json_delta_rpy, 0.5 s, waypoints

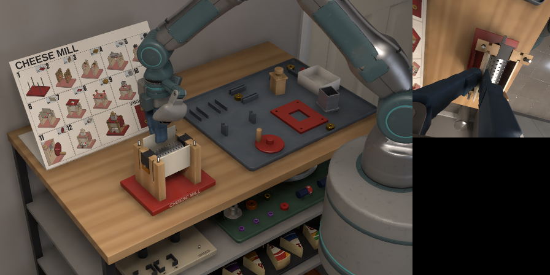R 464 380 145, 0 0 -100, -100 -6 0, 3. Base. Camera -759 1073 1165, 67 -46 -59, -56 -83 1

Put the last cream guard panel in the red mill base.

{"arm": {"position": {"x": -0.1, "y": -0.5, "z": -9.8}, "rotation": {"roll": 0.1, "pitch": -0.2, "yaw": 0.4}, "grip": 0.00}, "base": {"forward": 0.0, "left": -0.2, "turn_left": 0.0}}
